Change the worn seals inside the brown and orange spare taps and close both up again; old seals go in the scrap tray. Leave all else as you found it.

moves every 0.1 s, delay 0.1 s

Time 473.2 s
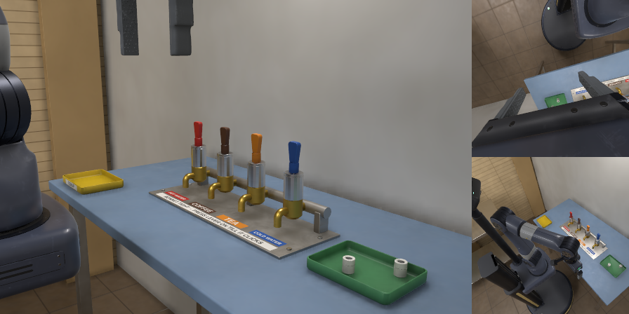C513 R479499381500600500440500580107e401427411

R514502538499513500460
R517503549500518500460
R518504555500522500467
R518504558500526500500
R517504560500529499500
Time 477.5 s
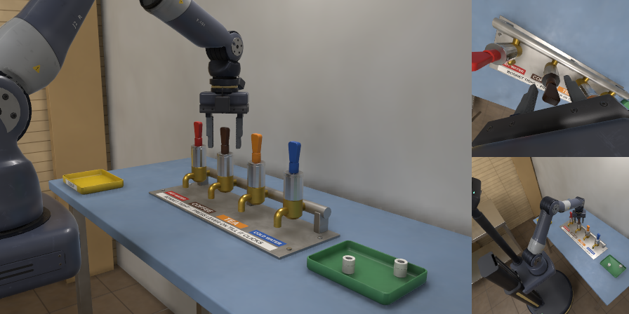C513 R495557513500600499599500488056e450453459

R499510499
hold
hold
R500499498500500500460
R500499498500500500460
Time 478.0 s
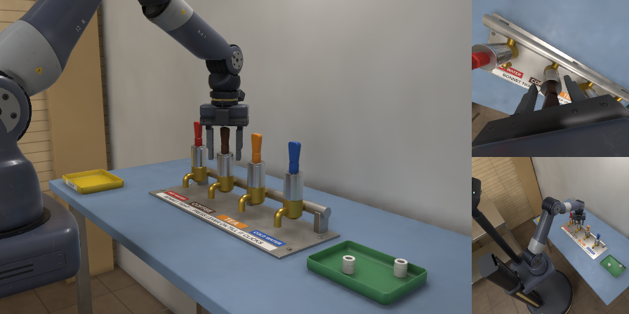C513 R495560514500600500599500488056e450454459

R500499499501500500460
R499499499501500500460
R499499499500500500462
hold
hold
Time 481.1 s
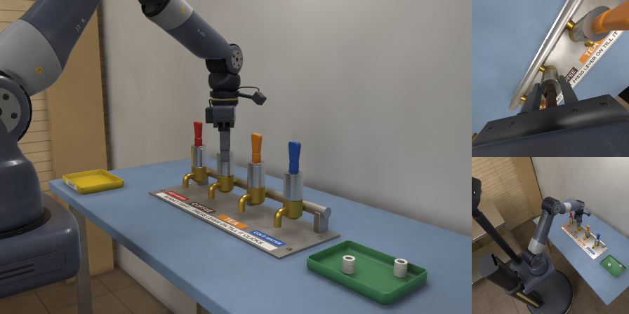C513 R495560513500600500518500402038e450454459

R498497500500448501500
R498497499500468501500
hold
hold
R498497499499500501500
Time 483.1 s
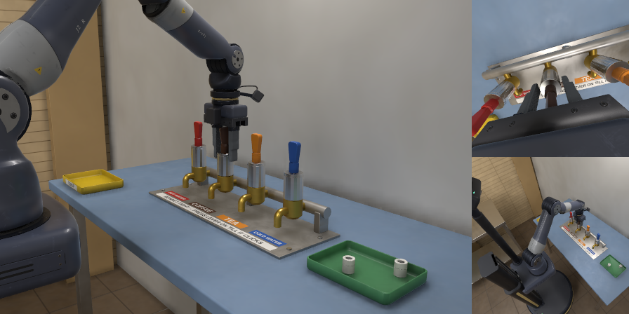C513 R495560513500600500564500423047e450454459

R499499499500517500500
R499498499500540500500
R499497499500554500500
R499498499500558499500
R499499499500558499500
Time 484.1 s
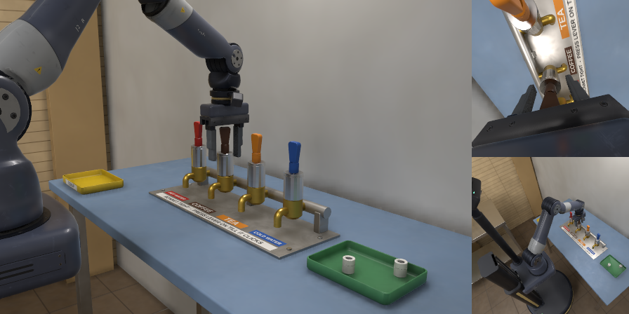C513 R495560513500600500409500459062e450454459

R500499499500558500500
R500499499500557500500
R500500499500558500500
R500500499500559499500
R500499499500558499500
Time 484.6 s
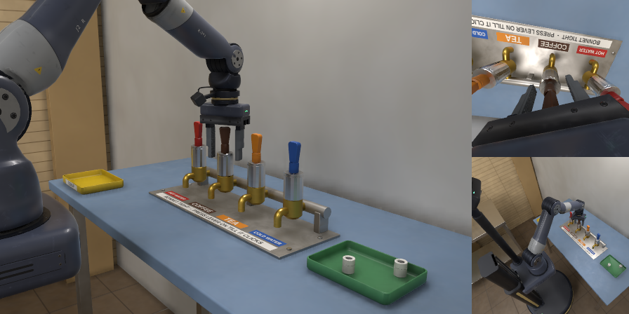C513 R495560513500600500423500563062e450454459

R499499499500558500500
R499499499500557500500
R500499499500558499500
R500499499500558499500
R499500499500557500500
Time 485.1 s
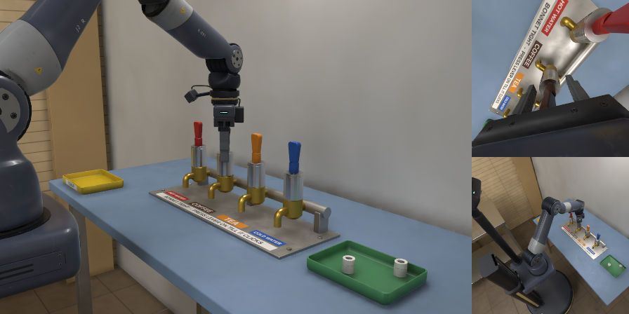C513 R495560513500600500522500598062e450454459

R500500499500558500500
R500499498500557499500
R500499498500558499500
R499499499500558499500
R500500499500558499500
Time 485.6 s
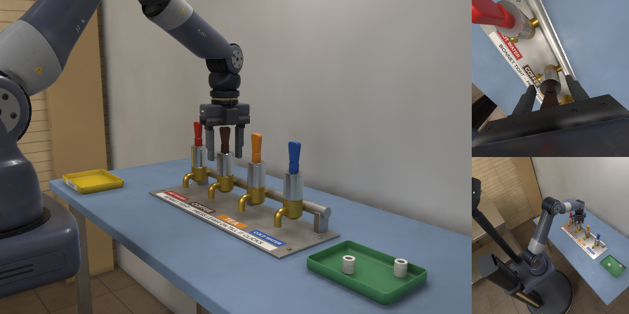C513 R495560513500600500597500523062e450454459

R500500499500557499460
R500499499500542500460
R499499499500519500460
R499499499500505500460
R499499499501500500460
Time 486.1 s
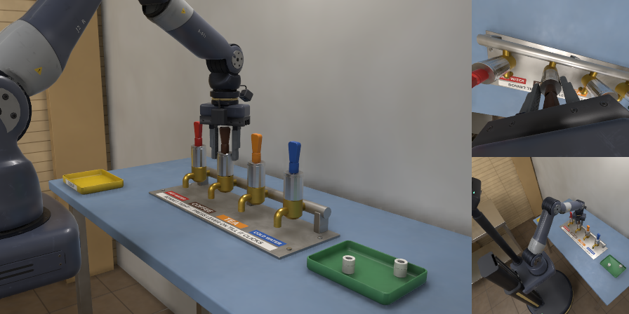C513 R495560513500600499593500463039e450454459

hold
R499499499500499500500
R499499499500484500500
R499499499500461500500
R499499499500447501500
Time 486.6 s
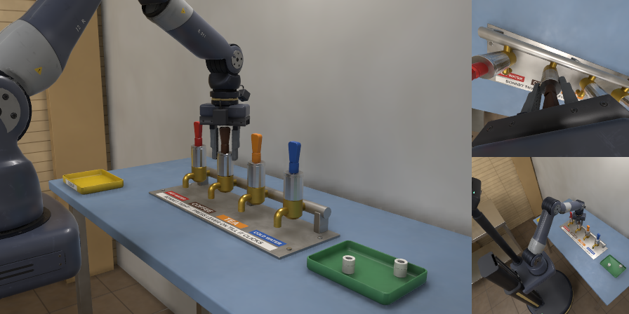C513 R495560513500600500600500501038e450454459

R499498499500442501500
R499498499500441501500
R499498499500441501500
R499498499500443501500
R499498499500443502500
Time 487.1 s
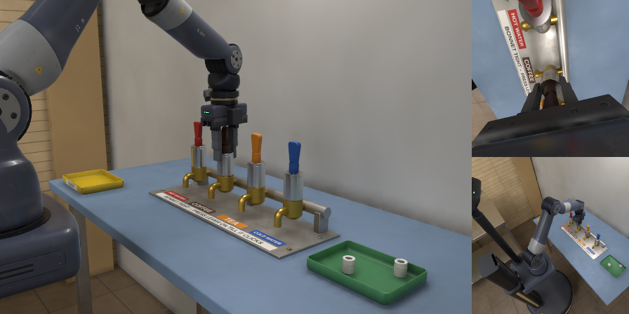C513 R495560513501600500553499585038e450454459

R499498499499442502500
R499498499499441501500
R499498499499442501500
R499498499499442501500
R499498499499442501500
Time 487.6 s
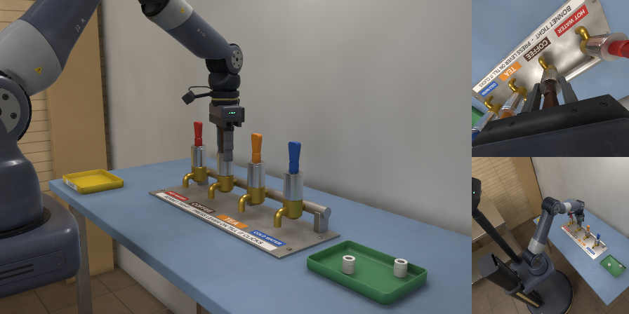C513 R495560513500600500448500585038e450454459

R499497499500442501500
R499497499500441500500
R499497500500442500500
R499497500500442501500
R499497500500442501500
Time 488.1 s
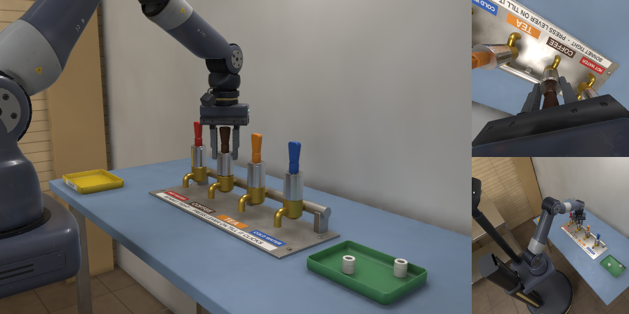C513 R495560513500600500400500491038e450454459

R499497500500443501500
R499497499500442501500
R499497499500441501500
R499497499499441501500
R499497499499442501500
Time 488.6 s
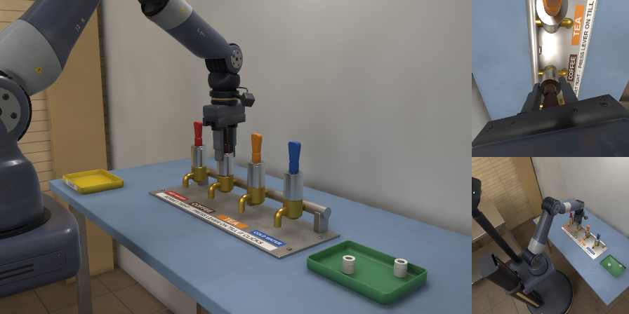C513 R495560513501600500464501407038e450454459

R499497499499442501500
R499497499499442501500
R499496499499443501500
R499496499499457501500
R499496499499481501500
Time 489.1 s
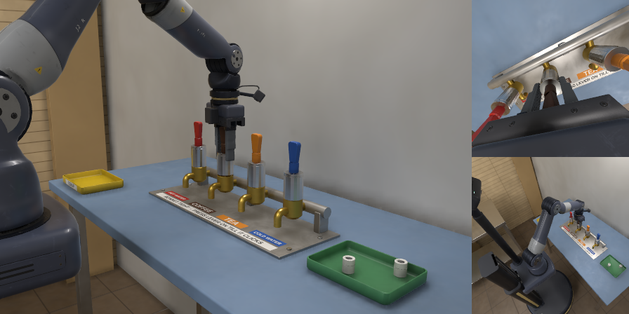C513 R495560513500600500560500420038e450454459

hold
R499497499500500500500
hold
R500499499500500500500
hold
hold
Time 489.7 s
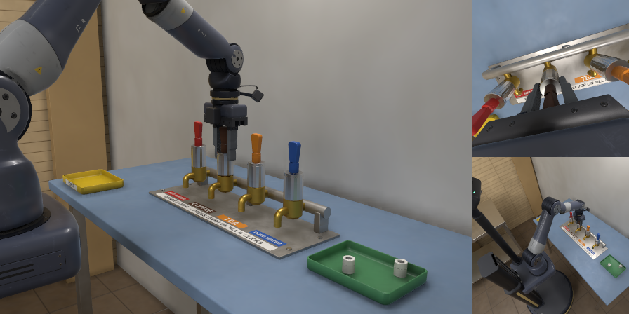C513 R495560513500600500563500423038e450454459

hold
hold
R499499499500500500514
R499499499500500500509
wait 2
R500499499500512500515
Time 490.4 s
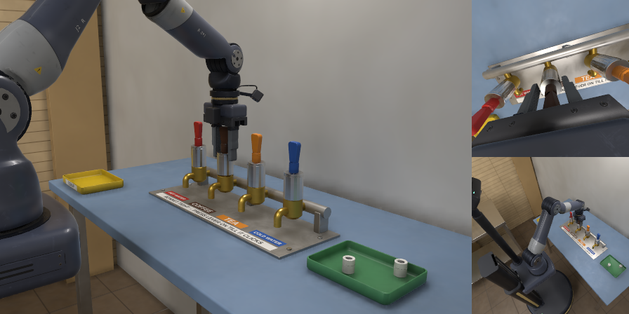C513 R495560513500600500563500423047e450454459

R500498499500535500500
R499497499500552499500
R499498499500557499500
R499499499500558500500
R500500499500558500500
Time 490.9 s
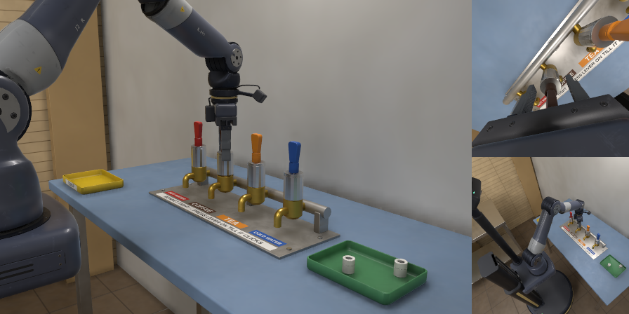C513 R494559513500600500489500401062e450454459

R500499499500557499500
R500499499500558499500
R500499499500558500500
R500500499500558500500
R500500498500558499500
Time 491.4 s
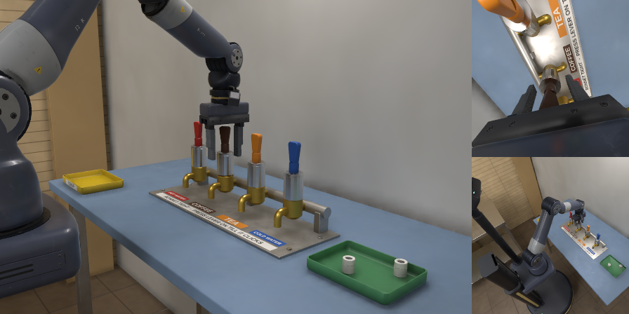C513 R495559514500600500406500465062e450454459

R499499499500558499500
R499499499500557500500
R500499499500557500500
R500499499500558500500
R500499499500558499500
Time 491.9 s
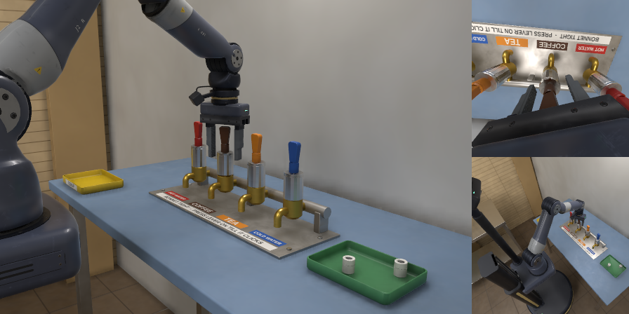C513 R495560513500600500427500568062e450454459

R500500499500557499500
R499500499500558500500
R499499498500558500500
R500499498500558499500
R500499499500557499500
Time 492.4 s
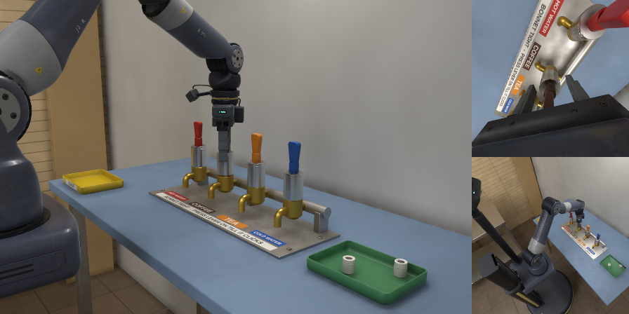C513 R495560513500600500528500596062e450454459

R500499499500558499500
R500500499500558499500
R499500499500558499500
R499499499500558499500
R500499499500558499500
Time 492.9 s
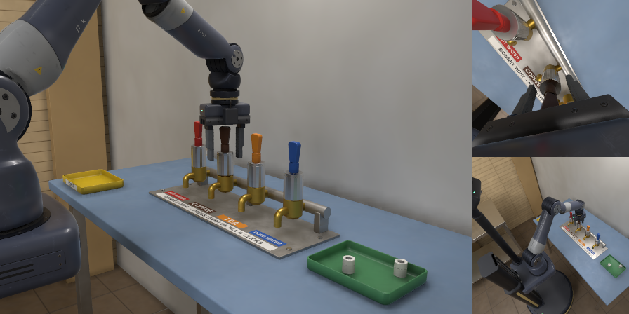C513 R495560513500600499598500518062e450454459

R500499499500547500460
R500499499501524500460
R500499499501507500460
R499499499500501500460
R499499499500499500460
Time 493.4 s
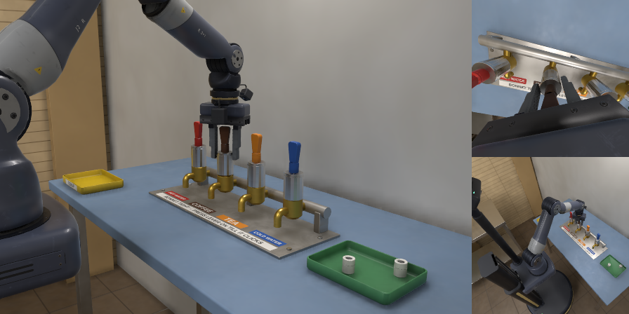C513 R495560513500600500593500464039e450454459

R499499499500499500500
R499499499500489500500
R499499499500466500500
R499499499500448500500
R499499499500442500500
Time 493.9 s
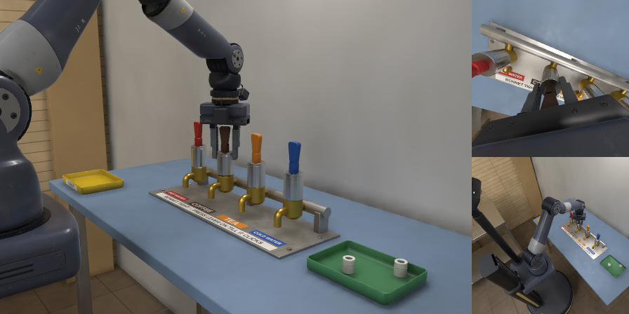C513 R495560513500600500600500497038e450454459

R499499499500442501500
R499499499500443501500
R499499499500442501500
R499499499500441501500
R499499499500442501500
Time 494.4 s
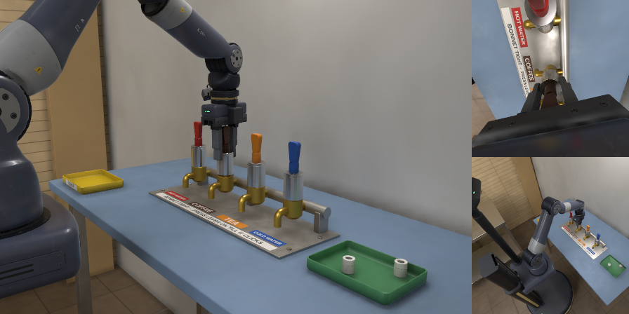C513 R495560513501600500537499593038e450454459

R500498499500442501500
R500498499499442501500
R500498499499441501500
R499498500499442501500
R499498500499442501500
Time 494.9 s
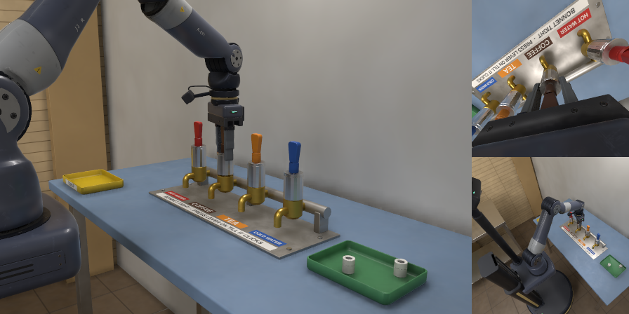C513 R495560513500600500442500581038e450454459

R499498500500441501500
R499498500500443501500
R499498500500442501500
R499498500500442501500
R499498500500442501500
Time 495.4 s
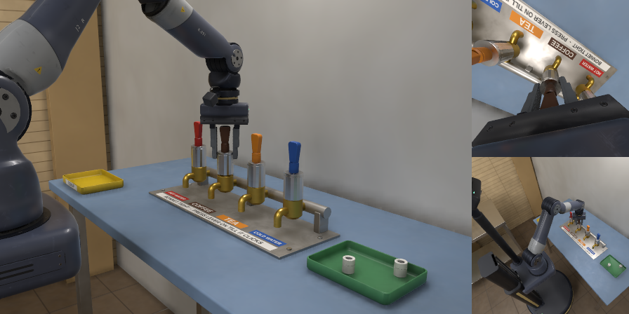C513 R495560513500600500401500485038e450454459

R499498500500442501500
R499497500500442501500
R499497500500442502500
R499497500500441502500
R499497500500441501500
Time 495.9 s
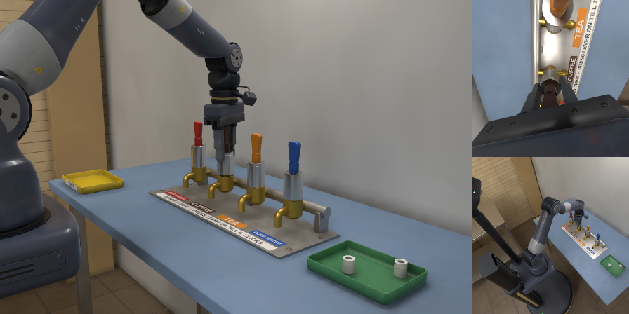C513 R495559513500600500470500405038e450454459

R499497500500443501500
R499497499499442501500
R499497499500453500500
R499497499500476500500
hold
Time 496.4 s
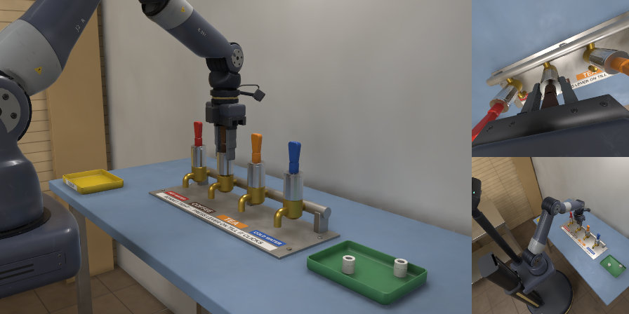C513 R495559513500600500562500421038e450454459

hold
R500499499500500500500
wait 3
R499499499500500500514
R499499499500500500509
hold
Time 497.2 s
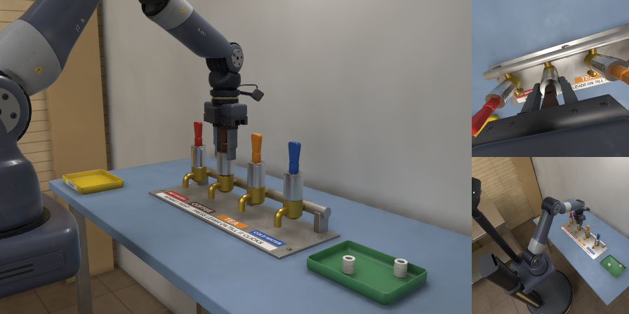C513 R495559513500600500563500422044e450454459

hold
R500499499500501500515
R500499499500517500500
R499498499500539500500
R499498499500551500500
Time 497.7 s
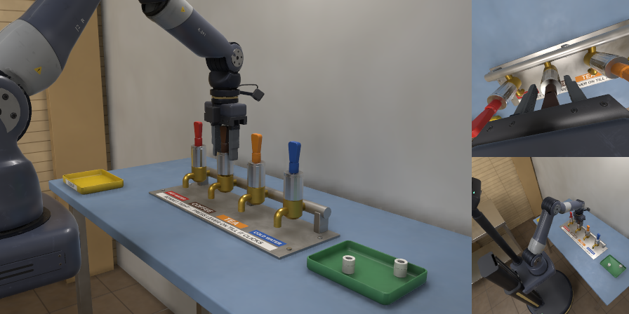C513 R495559513500600500538500408062e450454459

R499499499500554499500
R500500498500555499500
R500500498500555500500
R500500499500556500500
R499500499500555500500
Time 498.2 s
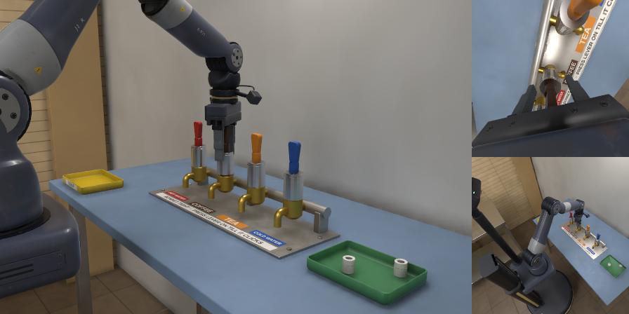C513 R495559513500600500448500414062e450454459

R499499499500555499500
R500499499500554499500
R500500499500537500500
R500500499500516500500
hold
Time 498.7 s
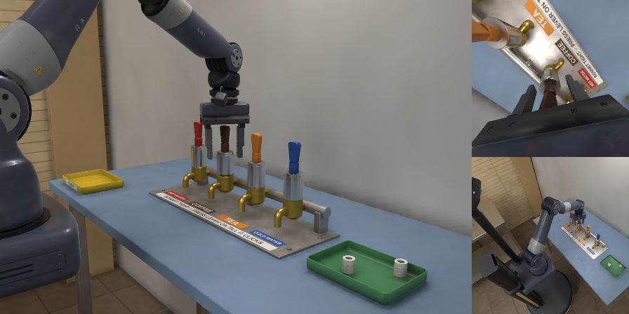C513 R495560513500600500401500484062e450454459

R499499499500500500460
R500499499500500500460
R500499499500500500460
R500499498500500500460
R499499498500500500460
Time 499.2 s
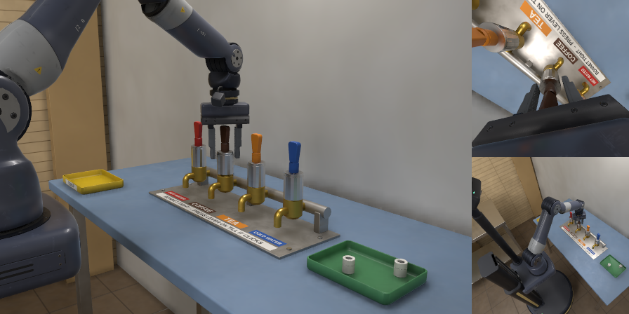C513 R495560513500600500401500485039e450454459

R499499499500500500490
R499499499500499500490
R499499499500483500490
R499498499500461501500
R499498499500449501500
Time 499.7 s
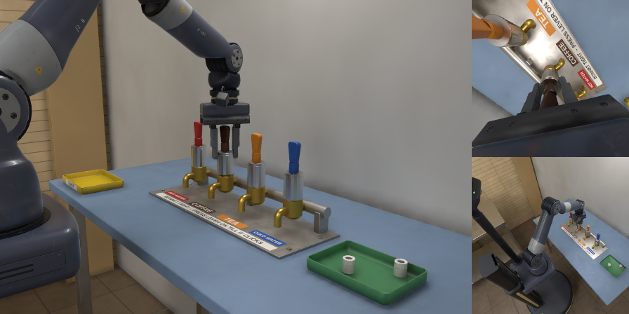C513 R495560513500600500409500458038e450454459

R499498499500445501500
R500498499500445501500
R500497499500445501500
R500497499500445501500
R500497499499445501500
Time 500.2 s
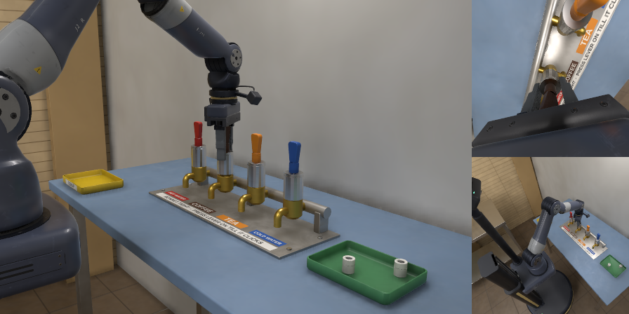C513 R495559513501600500491501400038e450453459

R500497499499445501500
R500496499500446501500
R500496500500461501500
R500498499500485500500
hold
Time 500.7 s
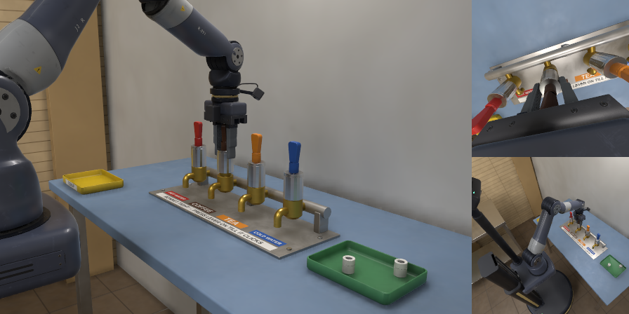C513 R495559513500600500563500422038e450454459

hold
R499489499500500500500
R499479499
R495478495500501500500
R489483490500502500500
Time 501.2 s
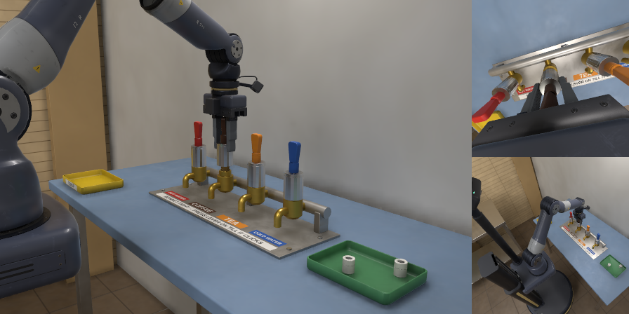C513 R494552513500600500562500422038e448450456

R477492481500504500500
R466501473500506500500
R459513467500509500500
R457523465500510500500
R460532467500510500500
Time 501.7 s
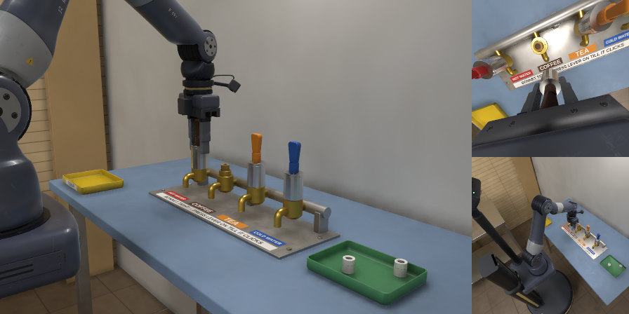C513 R476557498500600500551500414038e438441448

R466537472500510501500
R477540481500508501500
R488537490500505500500
R495528495500503500500
R498519498500501500514
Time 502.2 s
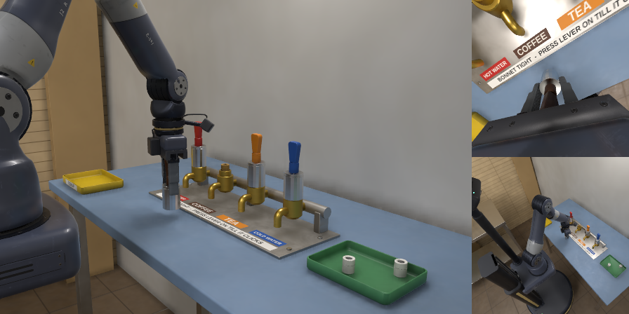C513 R465577490500600500540500408038e440445454

R500509499
hold
hold
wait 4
R500500500
hold
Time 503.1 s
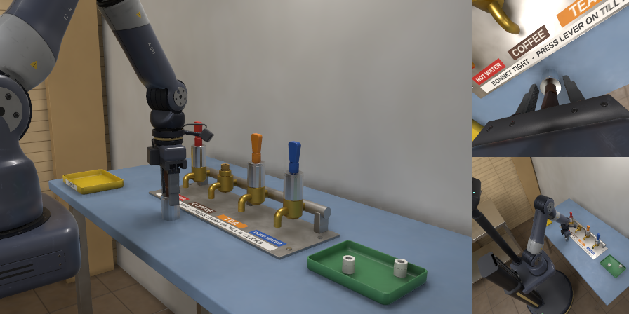C513 R465579490500600500540500408052e441447456

hold
hold
R500487499
R500474499
R500462499
R500457500
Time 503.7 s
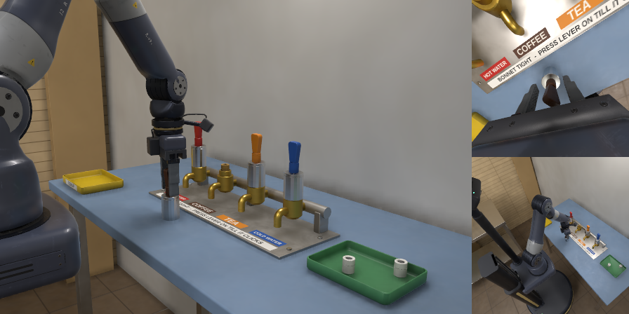C513 R465569490500600500540500408052e437441449

R502460501
R505468503500500500482
R514477510
R525485519
R536493528
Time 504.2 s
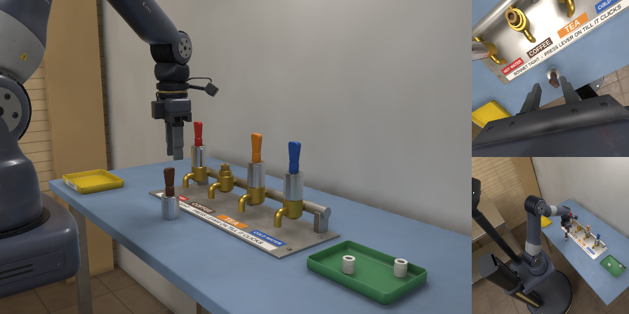C513 R471553495500600500540500408034e434438444

R543500534
R545509535
R541516530
R530521522
R518523514
